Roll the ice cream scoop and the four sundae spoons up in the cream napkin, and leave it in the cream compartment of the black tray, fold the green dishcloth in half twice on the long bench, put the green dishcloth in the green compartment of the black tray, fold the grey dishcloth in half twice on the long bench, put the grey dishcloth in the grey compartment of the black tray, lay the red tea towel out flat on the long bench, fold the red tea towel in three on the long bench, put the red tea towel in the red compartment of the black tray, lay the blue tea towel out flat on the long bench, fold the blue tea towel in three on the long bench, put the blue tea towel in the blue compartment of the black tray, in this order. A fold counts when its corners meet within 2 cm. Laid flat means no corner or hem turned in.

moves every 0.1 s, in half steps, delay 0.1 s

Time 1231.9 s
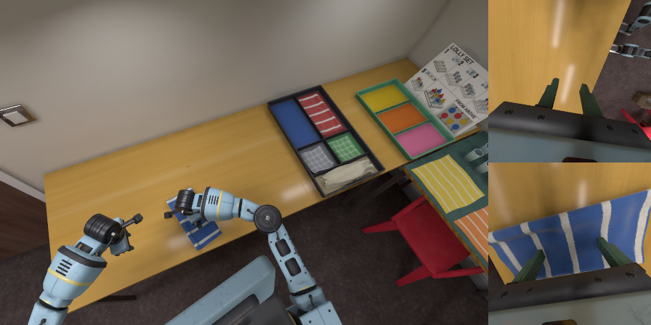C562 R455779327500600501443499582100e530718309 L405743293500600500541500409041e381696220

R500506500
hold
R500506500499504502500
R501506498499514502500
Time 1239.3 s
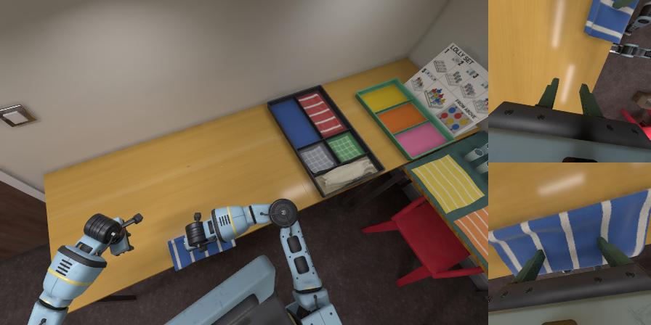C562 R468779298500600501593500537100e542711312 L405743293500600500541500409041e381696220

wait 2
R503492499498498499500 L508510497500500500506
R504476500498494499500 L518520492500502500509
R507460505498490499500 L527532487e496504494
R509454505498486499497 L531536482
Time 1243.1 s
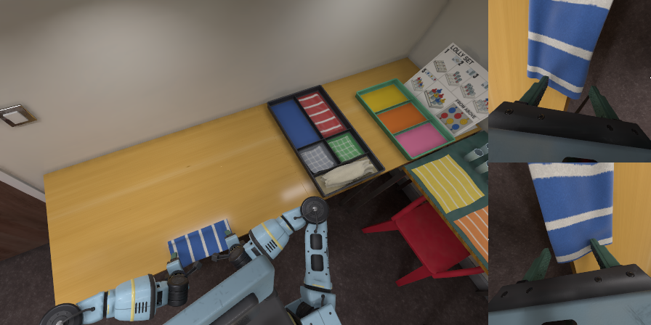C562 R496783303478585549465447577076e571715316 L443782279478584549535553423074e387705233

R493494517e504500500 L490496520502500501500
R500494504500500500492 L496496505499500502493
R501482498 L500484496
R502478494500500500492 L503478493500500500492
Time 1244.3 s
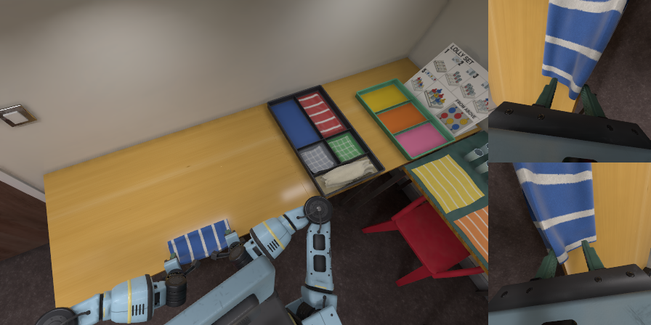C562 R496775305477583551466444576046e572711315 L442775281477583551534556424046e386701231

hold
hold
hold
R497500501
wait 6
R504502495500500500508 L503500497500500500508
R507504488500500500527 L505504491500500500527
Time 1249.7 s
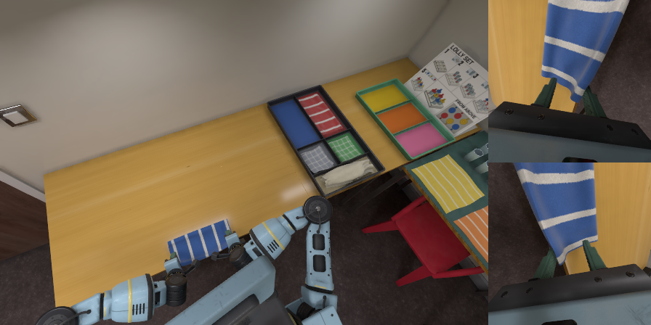C562 R496776304478583551466444576049e572710315 L442776281477583551533556424048e386701231

hold
R501504498500500500504 L501504496500500500505
R502508494500500500516 L503506493500500500516
R501512492 L504512489
R500516489500500500514 L507516488500498500515
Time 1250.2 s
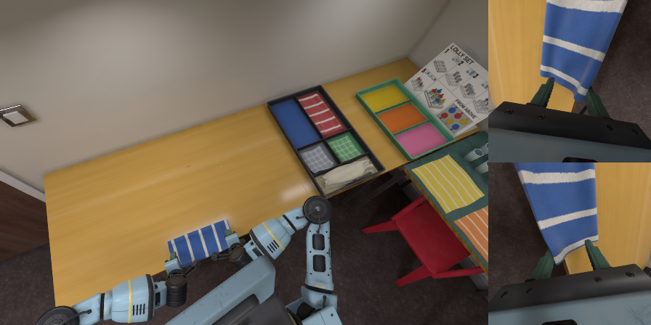C562 R496776304478583551466444576064e572711315 L442776281477583551533556424064e386701231

R502520488 L507520488
R504522491500500500504 L503520493500500500504
R501522496 L501522496
R499520502 L500522500
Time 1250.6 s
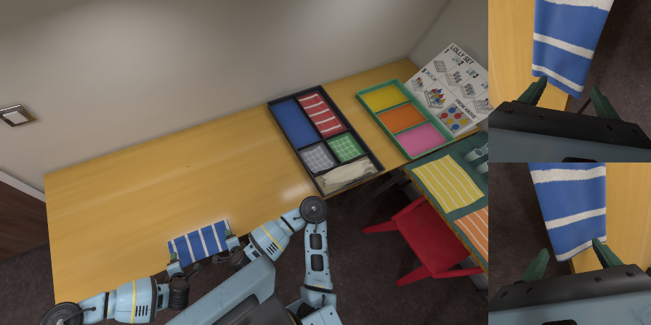C562 R496780302478583551466444576083e570714315 L444780278477583551534556424082e387704233

R499516502 L500520500
R499514502 L500514500
hold
R500502500500500500504 L500502500500500500505
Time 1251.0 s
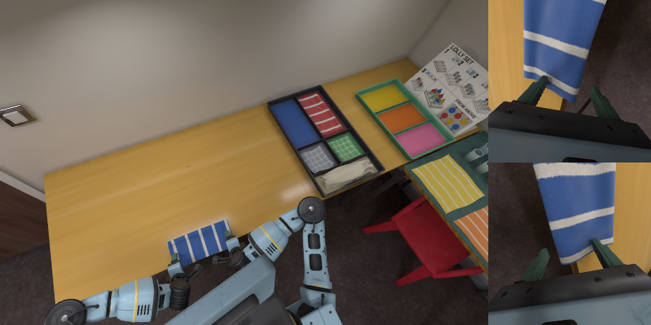C562 R496784302478583551466444576083e569716316 L444784278477583551534556424082e387707234

L500500500
R500500500500500500497
L500500500500500500497
hold
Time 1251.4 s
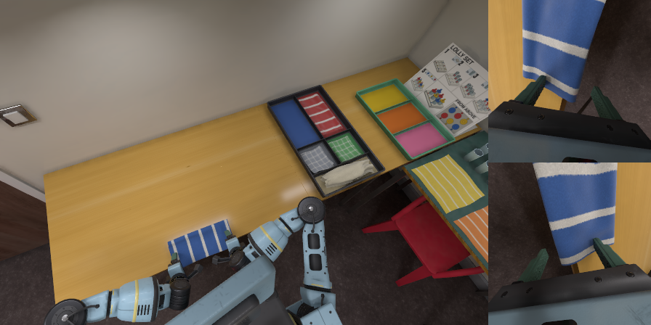C562 R496784302478583551466444576085e569717316 L444785278477583551534556424087e387708234

L500500500
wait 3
L499500502
R497502501 L499502502
L499504502
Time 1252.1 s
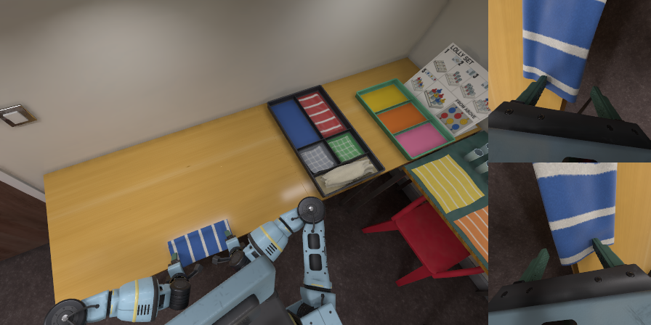C562 R496784302478583551466444576084e569717316 L443785278477583551534556424084e387708234

R499504502
L499502502
R499502502 L499502502
R499504504 L499502504
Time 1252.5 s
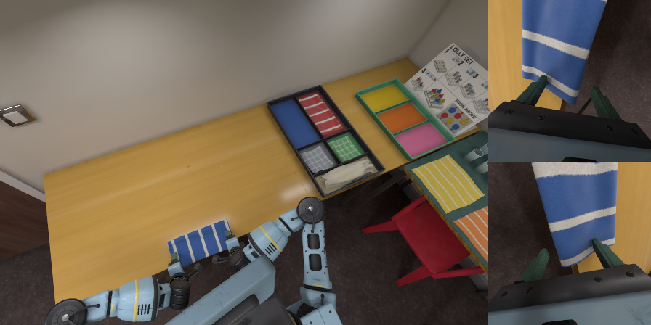C562 R496785302478583551466444576084e569717316 L443785279477583551534556424084e387708234

R498504506 L498504506
R498502506 L498504506
R497500507 L496502505
R497500507 L496500505
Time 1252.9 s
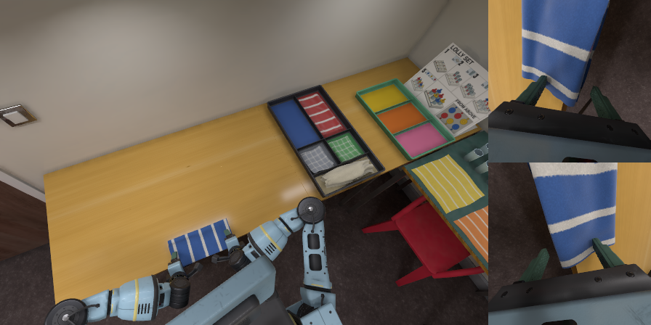C562 R496785303478583552466444575084e569717316 L443785280477583551534556425084e387708235

R498500506 L498502506
R498500506 L499502504
L499500502
hold
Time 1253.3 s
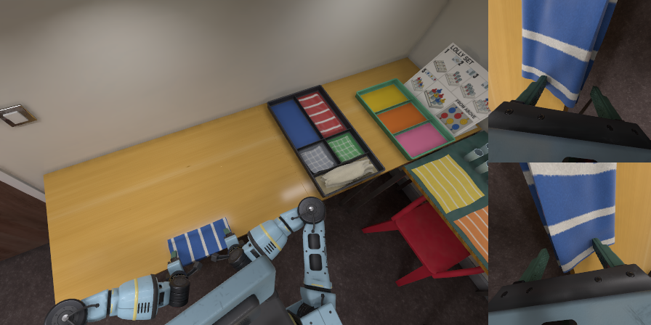C562 R495785305478583551466444576084e570717316 L443785280477583551534556425084e387708234

L499502502
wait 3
R499498502 L499498502
R499496502 L497494501
R500490504 L497488503
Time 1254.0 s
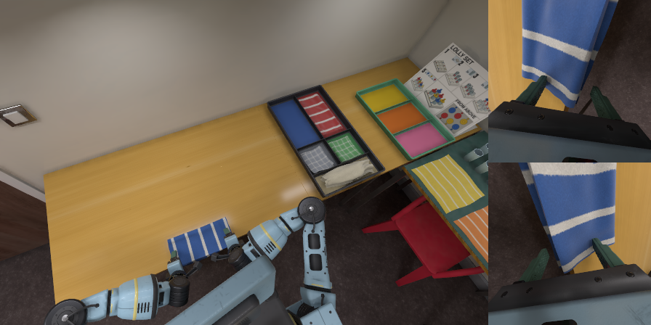C562 R495785305478583551466444576084e570717316 L443785281477583551534556424084e387708234

R502486505499498502496 L496484505500500500496
R501486509 L495486509
R498490510 L496490511500500500494
R495492509 L496492509
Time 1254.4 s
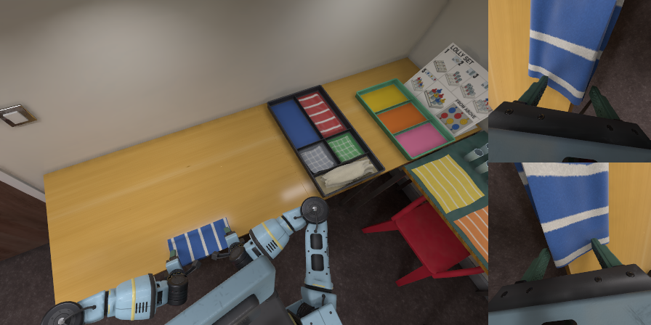C562 R495782306477583551466444576080e572715315 L442782282477583551534556424080e386706233

R495494507500500500496 L498494506
R499494502 L499496502
R503494497500500500494 L501496498500500500492
R502494494 L501494496
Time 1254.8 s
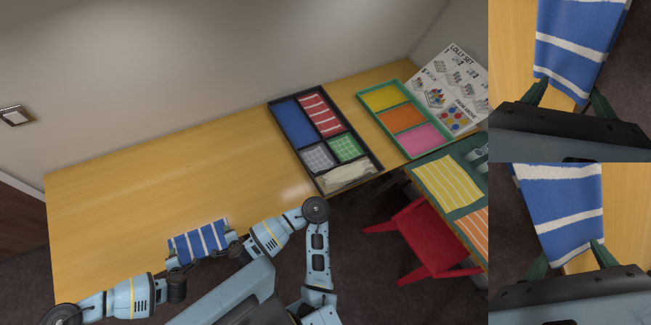C562 R495781307476583551466444576076e572714315 L441781283477583551534556424078e386706232

R500492494500500500494 L501492496500500500494
R500490494 L502492494
R502490494500500500494 L502492494500500500494
R502492494 L502492494
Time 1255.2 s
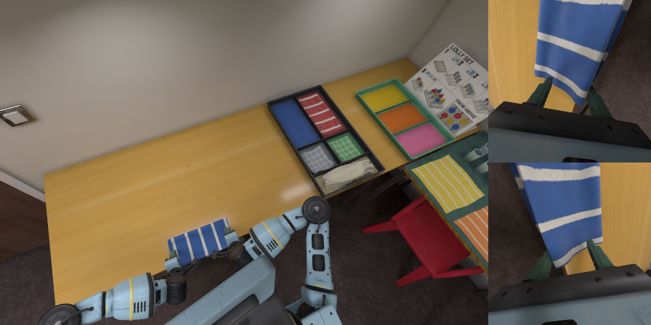C562 R495779306476583551466444576064e572714315 L441780282477583551534556424064e386705232

R502492494500500500493 L504492495500500500494
R501492496 L501492496
R503492499500502500494 L501492498500500500493
R502494501 L501492498
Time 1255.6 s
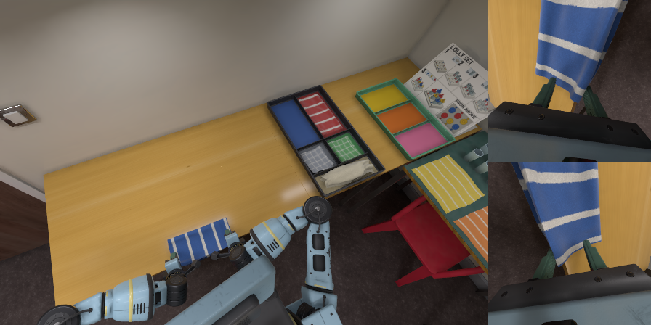C562 R495777305476583551466444575051e573712315 L442778281477583551534556424052e386704231

R501494498500500500497 L501494496500500500497
R501494498 L501496498
hold
R500498500 L500498500
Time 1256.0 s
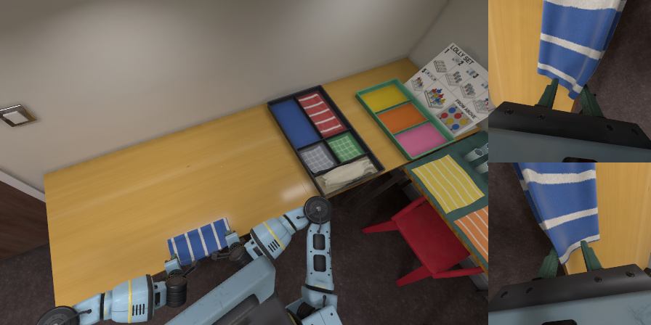C562 R496776305477583551466444576042e573712315 L442776281477583551534556424042e386703231

hold
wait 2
R499502497500500500495 L501500498500500500495
R499504497500500500492 L501500496500500500492
R501504496501500498493 L501502496500500500492
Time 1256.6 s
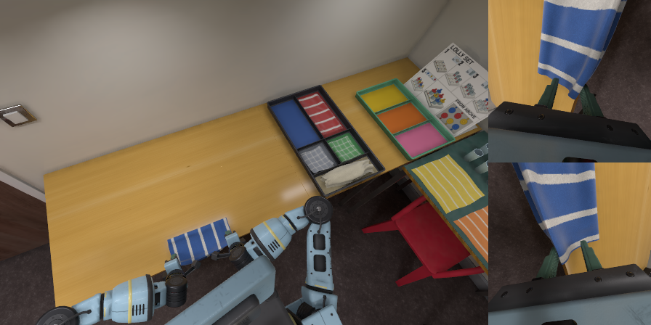C562 R496776304477583551466444576038e573712315 L442776281477583551534556424040e386703231

R503506497501500498492 L501502496500500500492
R501506496500500500500 L501504496
R501504496500500500495 L501504498500500500495
R501504496 L499504497
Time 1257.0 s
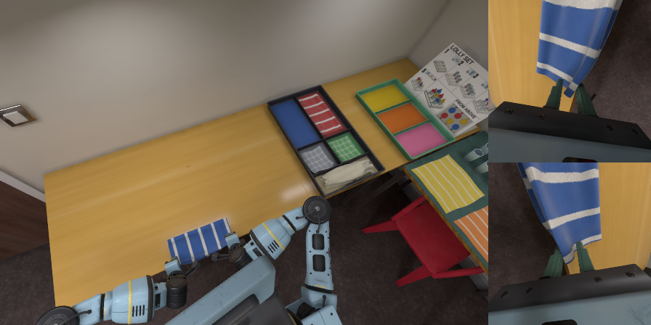C562 R496777304477583551466444576026e572712315 L442777280477583551534556424026e386703231

R501504496500500500495 L500504496500500500495
R501502496 L501504496
R501500496500500500495 L503502497500500500495
R501502498 L503502497
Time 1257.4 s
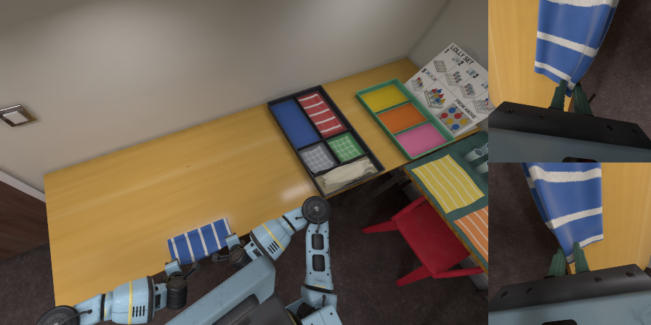C562 R496777303477583551466444575016e572713315 L442777279477583551534556424016e386704231

R501502498500500500497 L504504495500500500497
R501502496
R501502496500500500497 L501502496500500500497
R501504496 L502502494e504494501
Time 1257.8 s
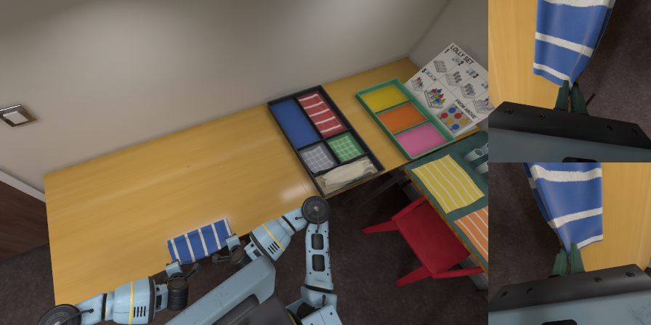C562 R497778302477583551466444576006e571713315 L443778278477583551534556424006e386704232

R504506495e498498499 L502504494
hold
R501506498498500499497 L500504500497500501497
hold
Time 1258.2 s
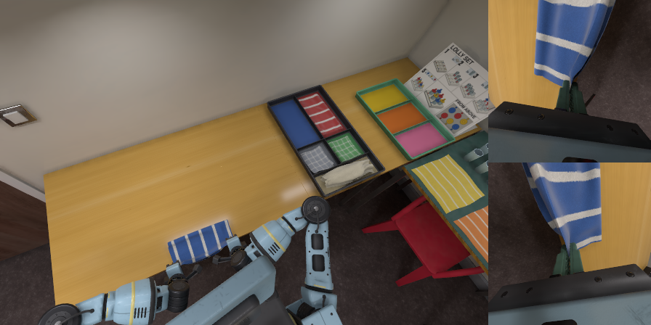C562 R497778302477582552466443575004e571713315 L444778277477583552534557425004e387703232

hold
R501506498498500499514 L497502501499500497514
R501506498496500499510 L499500502499500497510
R498502499 L499496504
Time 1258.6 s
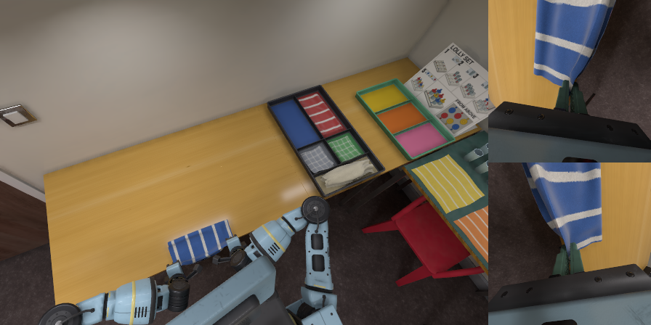C562 R497778302477582552466443575011e571713315 L444778277477583551534556424012e387703232

R499496502498500499506 L499494502500500500507
R500498500
R501500498500502500521 L500502500500500500519
R501502496 L500504500
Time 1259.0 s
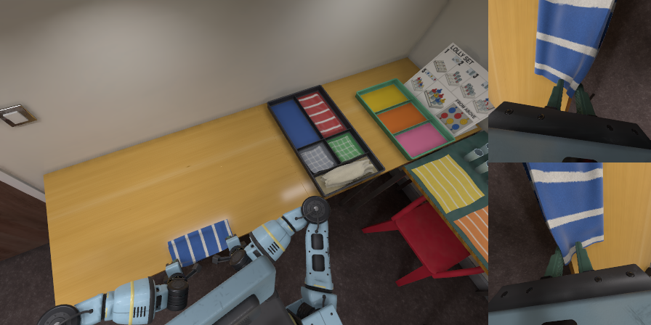C562 R497778302477583550466445576023e571713315 L443778278477583551534556424023e386703232

R501504496500500500514 L501504496500500500515
R504506491 L504504491
R505506487500500500505 L506506485500500500504
R507504488 L505504487
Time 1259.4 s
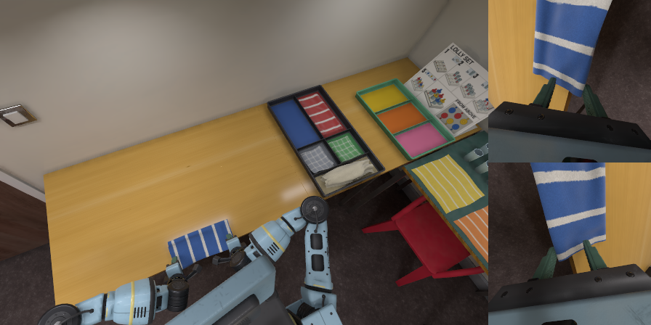C562 R497779300478583551466445576051e570713315 L444778277477583551534556424051e386703232

R505502491 L504502491
L502500494
hold
L500500500
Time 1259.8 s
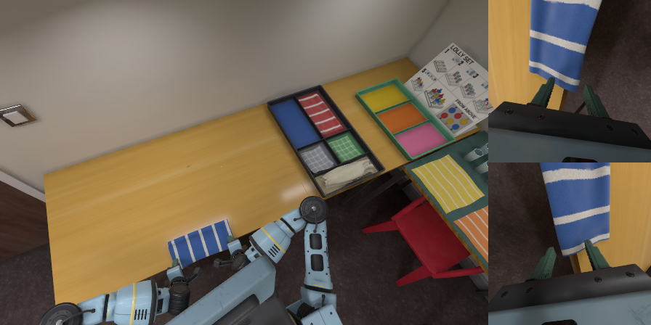C562 R498779298478583551466445576056e570714315 L445779275477583551534556424056e387704233

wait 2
R497502501500500500504 L501502503500500500505
R497502503 L500504506500500500504
R495504507 L500506511
R493504512 L499504514
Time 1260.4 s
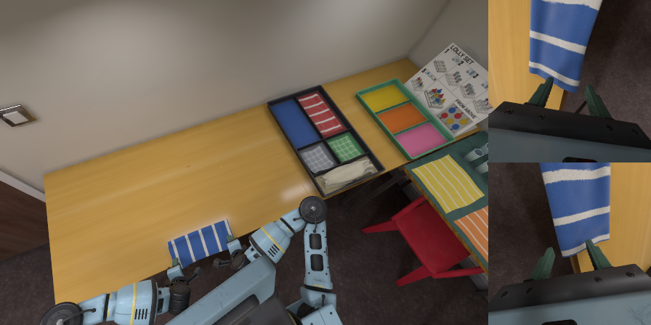C562 R498780299478583551466445576060e570714315 L445779275477583551534556424059e387704233

R492502514 L498502516
R494500515 L496500516
R496500511 L496500511
R497500507500498500503 L495500509500500500503
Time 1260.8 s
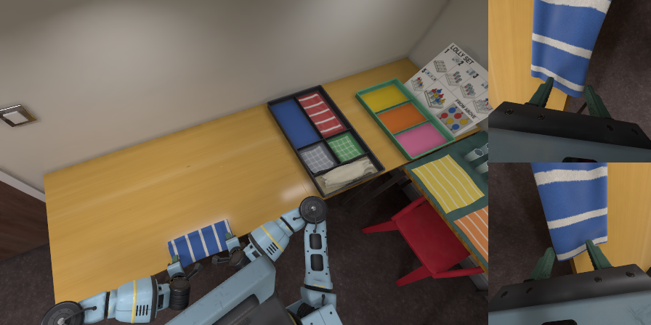C562 R496780302478583551466445576060e570714315 L444780279477583551534556424060e387705234

R497496503
R500494500502500501493 L500496500500500500492
R501492498 L501490498
R501490498500500500496 L501488498500500500492
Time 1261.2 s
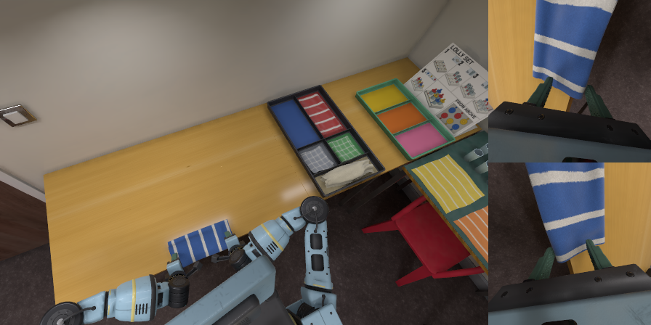C562 R496779303477583551466444576054e571714315 L443780280477583551534556424063e387705233

R501488498 L501488498500500500495
R503488499500500500497 L502488501500500500492
R503488499 L502488501
R502490501500500500497 L500488500
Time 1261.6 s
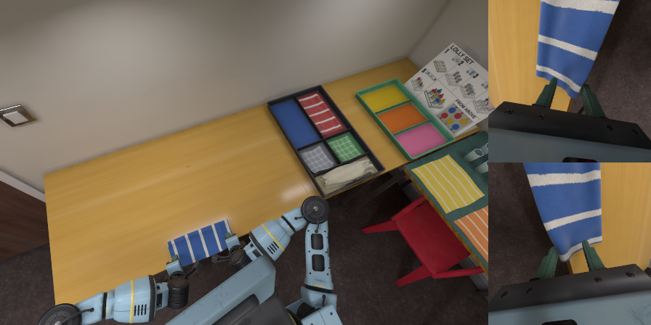C562 R496777302477583551466444576047e571713315 L444777279477583551534556424047e387703232

R499490502 L498488499
R497490503e503484499 L497488501500500500496
R497488503 L499490504
R499488504 L500490504
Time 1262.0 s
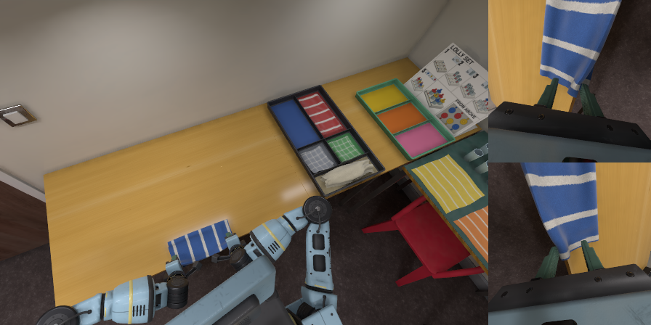C562 R496775302477583551466444576044e572711315 L444775279477583551534555424043e386702231

R499492504 L501490503
R497494503500500500503 L499494502
Le503492499
R500500500500500500496
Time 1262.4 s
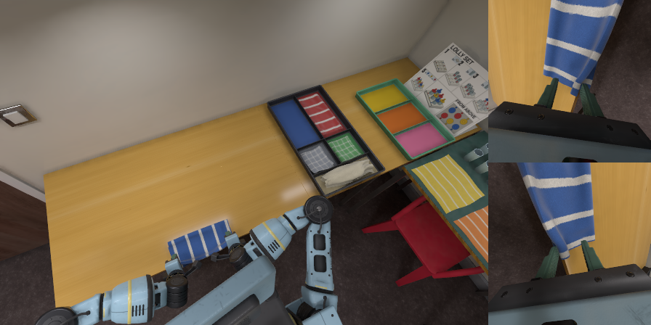C562 R496773303477583551466444576046e572709315 L444773280477583551534556424043e386701231

R500500500
R500500500 L500498500
hold
hold
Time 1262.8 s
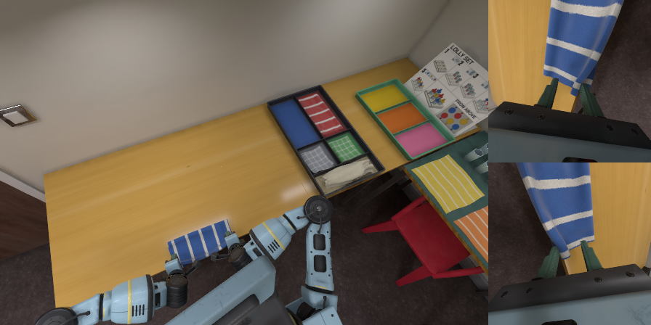C562 R496773303477583551466444576042e572709315 L443773280477583551534555424043e387700231

hold
R502504501 L500504500502500501503
R503506499500500500497 L502510501502500501497
R503508499500500500507 L503512499
R502508501500500500504 L500512500499500502495
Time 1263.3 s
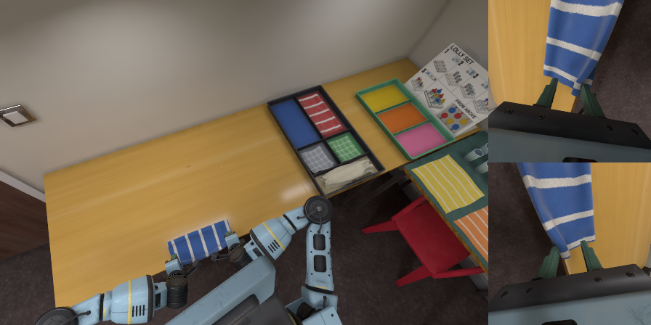C562 R496773303477583551466444576040e572710315 L444773280477583551534556425039e387700231

R499510502 L499510502
R499510504500500500490 L497508503500500500494
R499508502500500500494 L498506499
R500504500500500500495 L499504497500500500494
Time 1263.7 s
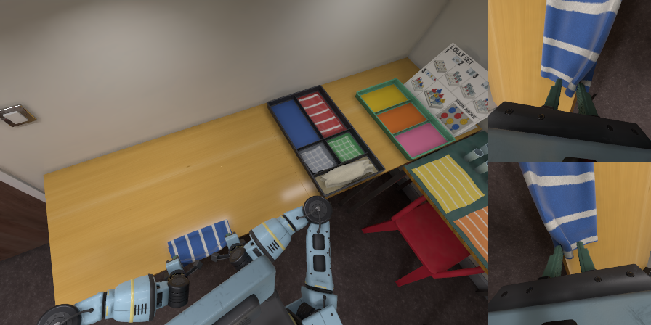C562 R496775304477583551466444576027e572711315 L443776280476583551533556424028e387702232

R501502496 L501504496
R501502496500500500495 L503504497500500500495
R501502496 L503504499
R501502496500500500495 L501504498500500500494
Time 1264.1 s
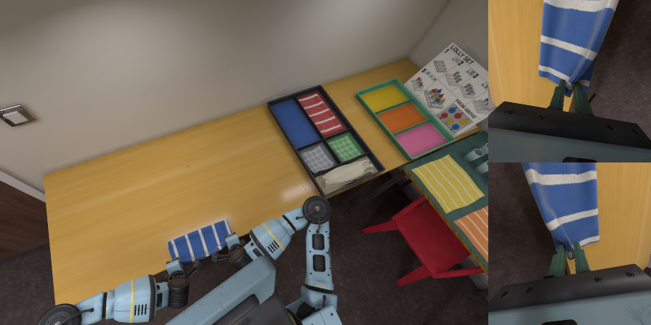C562 R496776303477583551466444576017e572712315 L444777280476583551534556424017e387702233

R502504494 L501504496
R502504494500500500496 L504502495500500500495
R502504494 L502502494
R502502494500500500497 L502502494
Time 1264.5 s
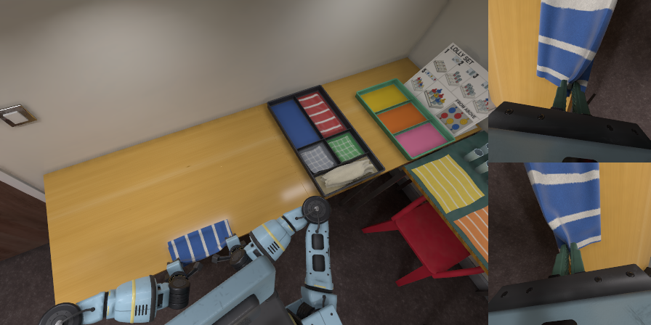C562 R496777302477583551466444576006e571712315 L444777279476583551533556424011e387703233

R502502494 L501504492
R501504496 L501504492500500500495
hold
R501500498500500500497
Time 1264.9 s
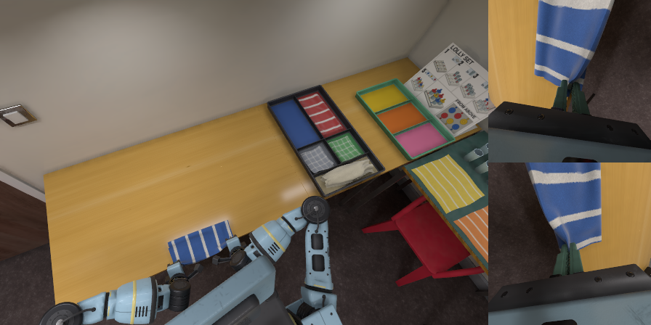C562 R497777301477583551466444576003e571713315 L444778277476583551534556424010e387704233

hold
hold
hold
R499500504500500500514 L499498504500500500508
R497498507499500502512 L498494506501500498514
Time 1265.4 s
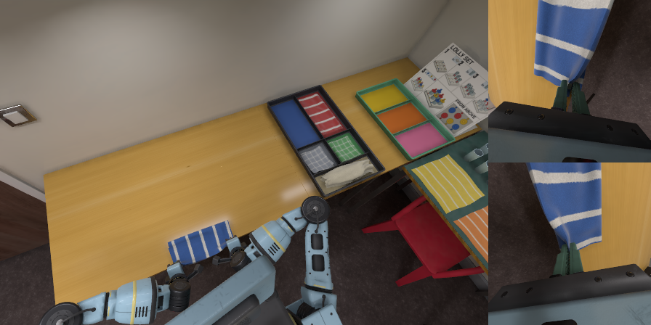C562 R497777301477583551466444576003e571713315 L444778277476583551534556424010e387704233

R497496507 L498492506501500498504
R498496506500500500508 L498494506
R498496506 L499494508500500500505
R500496506500500500505 L500492506
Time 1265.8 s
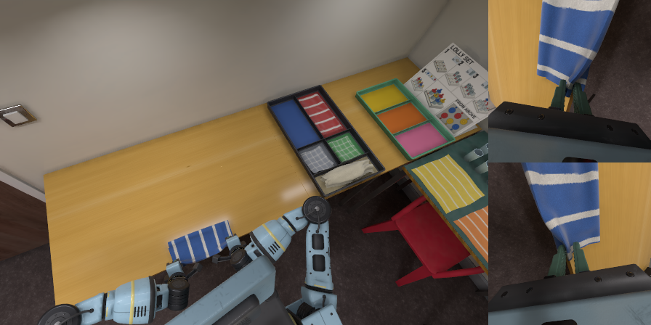C562 R496777302477583551466444576019e572712315 L444777279477583551534556425015e387703232

R500494504 L499492502
R501494498 L500494500
R501492496 L501494498
R501492496 L503492497
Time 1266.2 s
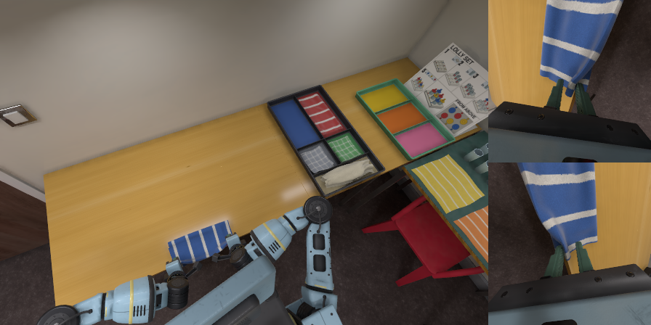C562 R496776303477583551466444576024e572712315 L444775279477583551534556425024e387702232

R501490496500500500505 L501488496
R501490496 L502488494500502500504
R501492498500500500497 L501492496
R501494498 L501496498500500500500e504490500
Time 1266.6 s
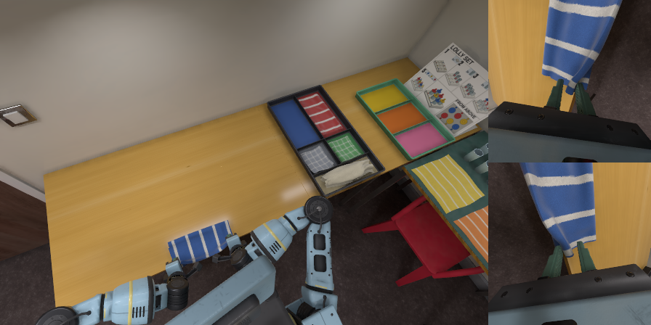C562 R497774302477583551466444576029e573711315 L444773279477583551534556424025e386701231

R501496498 L500498500500498500497
hold
hold
hold
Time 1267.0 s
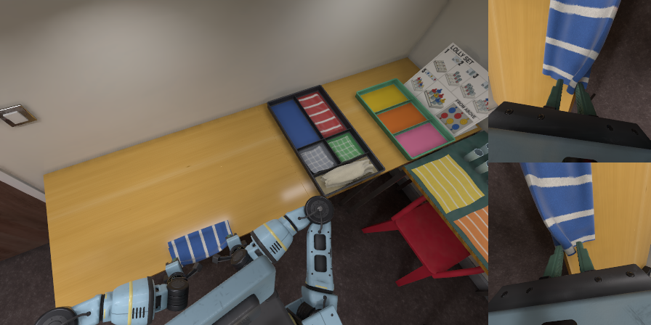C562 R497773302477583551466444576026e573710315 L444772278477583551534556425025e387700231

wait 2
R498500499496500499504 L501502498494500498505
R497500501491500496503 L501502498491500496504
R499502504486500492500e505490498 L499500502486500492500
R499502504482500491500 L499500504482502491500
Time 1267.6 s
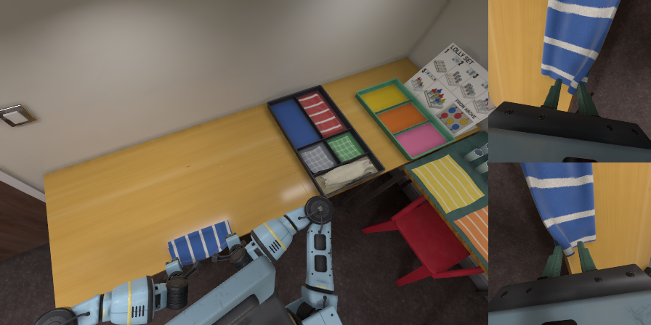C562 R497773302478585548466447578029e573710315 L444773278478585548535553423029e387700231

R499502504479500492500 L497502501479502492500
R499502502478500491503 L497502501478500491503
R499502502478500489500 L499504502478500491500
R499504502480500490500 L499506502478500489500
